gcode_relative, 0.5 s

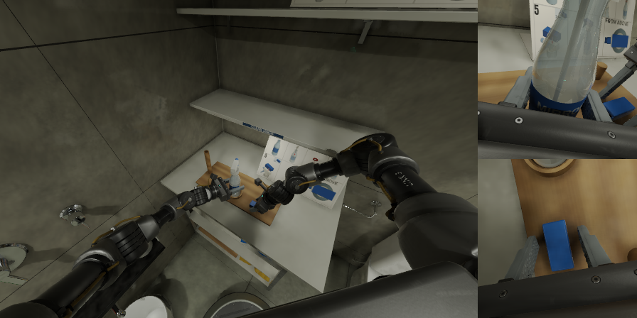R 509 -173 891, 33 34 -88, 72 -69 0, 55. L 617 -111 940, 32 -93 -17, -95 -32 0, 56. Base. Head -11 44. Camera 131 -16 1589, 71 -14 -69, -19 -98 0

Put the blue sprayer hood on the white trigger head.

T1 G91 G1 X0.4 Y0.0 Z-0.1 A0.0 B0.0 C0.0 S15.1
T2 G91 G1 X0.0 Y0.0 Z0.0 A0.0 B0.0 C0.0 S47.6
